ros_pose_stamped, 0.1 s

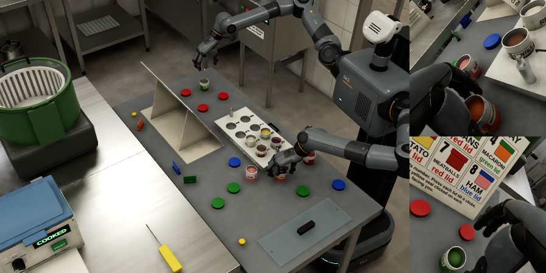R 497 -604 143, 0 0 -100, 100 0 0, 70, tips 17 3 124, 28 90 124, 6 90 125, -13 40 67. L 493 59 35, 0 -1 -100, -93 37 -1, 62, tips 17 -7 124, 27 -86 125, 6 -86 125, -13 -40 66. Base. Camera 1240 1019 1349, -29 -67 -68, -90 43 -3
right_pose: {position: {x: 0.4974, y: -0.6044, z: 0.1432}, orientation: {x: -0.707, y: -0.707, z: 0.000, w: 0.000}}
right_gripper: {position: 0.0701}
right_thumb: {thumb_x: 0.0170, thumb_y: 0.0033, thumb_z: 0.1238}
right_index: {index_x: 0.0275, index_y: 0.0901, index_z: 0.1243}
right_middle: {middle_x: 0.0056, middle_y: 0.0899, middle_z: 0.1246}
right_ring: {ring_x: -0.0131, ring_y: 0.0403, ring_z: 0.0667}
left_pose: {position: {x: 0.4929, y: 0.0593, z: 0.0347}, orientation: {x: 0.560, y: -0.829, z: 0.004, w: 0.000}}
left_gripper: {position: 0.0621}
left_thumb: {thumb_x: 0.0168, thumb_y: -0.0074, thumb_z: 0.1235}
left_index: {index_x: 0.0271, index_y: -0.0859, index_z: 0.1250}
left_middle: {middle_x: 0.0056, middle_y: -0.0860, middle_z: 0.1245}
left_ring: {ring_x: -0.0131, ring_y: -0.0402, ring_z: 0.0664}
base: {forward: 0.0000, left: 0.0000, turn_left: 0.000}

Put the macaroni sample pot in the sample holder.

right_pose: {position: {x: 0.4972, y: -0.6045, z: 0.1431}, orientation: {x: -0.707, y: -0.707, z: 0.000, w: 0.000}}
right_thumb: {thumb_x: 0.0171, thumb_y: 0.0031, thumb_z: 0.1238}
right_index: {index_x: 0.0276, index_y: 0.0901, index_z: 0.1243}
right_middle: {middle_x: 0.0056, middle_y: 0.0901, middle_z: 0.1246}
right_ring: {ring_x: -0.0131, ring_y: 0.0403, ring_z: 0.0675}
left_pose: {position: {x: 0.4927, y: 0.0599, z: 0.0348}, orientation: {x: 0.560, y: -0.829, z: 0.004, w: 0.000}}
left_gripper: {position: 0.0610}
left_thumb: {thumb_x: 0.0168, thumb_y: -0.0099, thumb_z: 0.1235}
left_index: {index_x: 0.0269, index_y: -0.0840, index_z: 0.1249}
left_middle: {middle_x: 0.0056, middle_y: -0.0841, middle_z: 0.1245}
left_ring: {ring_x: -0.0132, ring_y: -0.0402, ring_z: 0.0665}
base: {forward: -0.0001, left: 0.0000, turn_left: 0.000}
